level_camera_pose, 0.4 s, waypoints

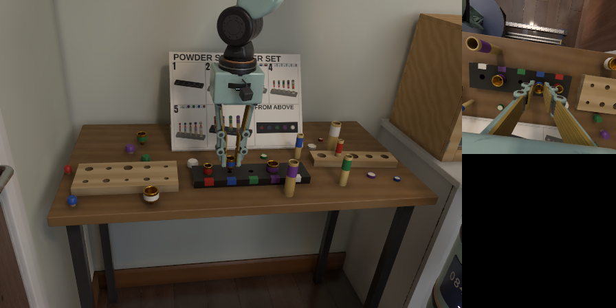R 31 497 885, 0 100 0, -99 0 -17, 26. Base. Camera 1368, 3 48 87, 100 -6 0
R508624471500600500401500483026 B500500500

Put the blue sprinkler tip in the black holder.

R508625471500600500402500482000 B499500500
